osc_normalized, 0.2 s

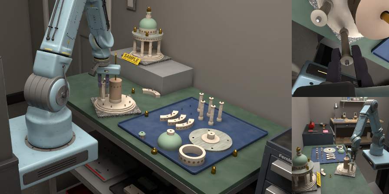R 392 177 126, 0 0 -100, 71 -70 0, 18. Camera -429 -1001 729, 61 67 -42, 75 -66 5

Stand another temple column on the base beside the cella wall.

[0.010, 0.004, -0.025, -0.012, 0.003, -0.001, 0.99]
